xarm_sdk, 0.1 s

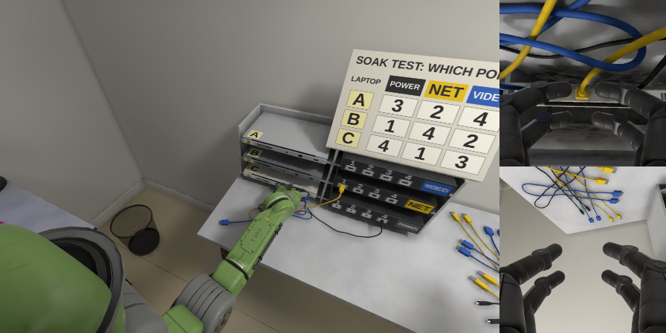R 499 -520 1110, 70 -26 -66, 34 94 0, 45, tips 18 -30 146, 18 31 146, -18 31 146, -18 -31 147. L 712 125 852, 83 0 -56, 0 100 0, 22, tips 19 19 131, 18 -18 131, -18 -18 130, -18 18 131. Base. Head 25 41. Camera 110 34 1504, 68 32 -66, 42 -91 0
right.set_servo_cartesian([498.6, -519.5, 1109.8, -179.7, 48.4, 160.4])
right.set_gripper_position(302)
right.move_thumb(18.4, -30.2, 146.4)
right.move_index(18.4, 30.6, 146.5)
right.move_middle(-18.4, 30.6, 146.4)
right.move_ring(-18.4, -30.6, 146.8)
left.set_servo_cartesian([711.7, 125.2, 852.1, -179.9, 55.9, -179.9])
left.set_gripper_position(145)
left.move_thumb(18.7, 19.1, 130.7)
left.move_index(18.4, -18.4, 130.5)
left.move_middle(-18.4, -18.1, 130.3)
left.move_ring(-18.4, 18.1, 130.9)
base.move(0.0, 0.0, 0.0)
head.move(24.8, 41.3)

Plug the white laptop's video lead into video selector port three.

right.set_servo_cartesian([498.2, -519.4, 1110.1, -179.7, 48.4, 160.4])
right.set_gripper_position(301)
right.move_thumb(18.4, -29.8, 146.7)
right.move_index(18.4, 30.4, 146.5)
right.move_middle(-18.4, 30.8, 146.2)
right.move_ring(-18.4, -30.2, 147.2)
left.set_servo_cartesian([691.2, 124.8, 858.7, -179.8, 55.1, -179.8])
left.set_gripper_position(136)
left.move_thumb(18.7, 18.2, 130.9)
left.move_index(18.4, -18.4, 130.8)
left.move_middle(-18.4, -17.4, 130.1)
left.move_ring(-18.4, 18.2, 130.8)
base.move(0.1, 0.0, 0.0)
